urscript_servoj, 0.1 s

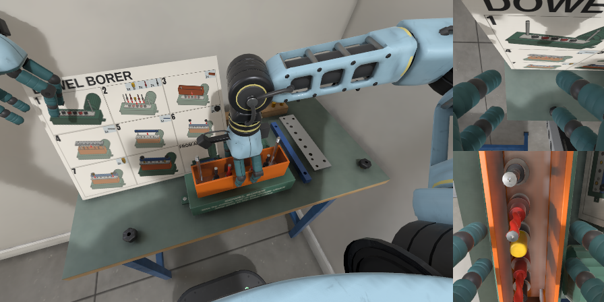R joints 118 46 -111 127 -75 79 -103, 364 -129 906, 0 0 -100, 100 -1 0, 68, tips 19 -42 130, 19 42 131, -19 42 131, -19 -42 131. L joints 116 44 -94 82 -73 106 -50, 510 240 1054, 0 0 -100, 0 -100 0, 45, tips 19 30 131, 19 -30 131, -19 -30 131, -19 30 131. Torso joints 602. Base. Head -17 52. Camera 126 -22 1295, 59 -18 -79, -29 -96 0
servoj([2.0541, 0.7966, -1.9334, 2.2081, -1.3039, 1.3718, -1.8049]) # right
rq_move(101) # right
set_thumb([0.019, -0.042, 0.130]) # right
set_index([0.019, 0.042, 0.131]) # right
set_middle([-0.019, 0.042, 0.131]) # right
set_ring([-0.019, -0.042, 0.131]) # right
servoj([2.0197, 0.7605, -1.6378, 1.4260, -1.2787, 1.8548, -0.8735]) # left
rq_move(153) # left
set_thumb([0.019, 0.030, 0.131]) # left
set_index([0.019, -0.030, 0.131]) # left
set_middle([-0.019, -0.030, 0.131]) # left
set_ring([-0.019, 0.030, 0.131]) # left
set_torso([0.602])
set_base([0.000, 0.000, 0.0000])
set_head([-0.2952, 0.9065])

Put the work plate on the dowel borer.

servoj([2.1287, 0.8281, -1.8667, 2.1781, -1.2032, 1.4680, -1.7921]) # right
rq_move(96) # right
set_thumb([0.019, -0.043, 0.130]) # right
set_index([0.019, 0.043, 0.131]) # right
set_middle([-0.019, 0.043, 0.131]) # right
set_ring([-0.019, -0.043, 0.131]) # right
servoj([2.0200, 0.7611, -1.6376, 1.4274, -1.2785, 1.8550, -0.8727]) # left
set_thumb([0.019, 0.030, 0.130]) # left
set_index([0.019, -0.031, 0.131]) # left
set_middle([-0.019, -0.031, 0.131]) # left
set_ring([-0.019, 0.031, 0.131]) # left
set_base([0.000, 0.000, 0.0001])
set_head([-0.2932, 0.9069])
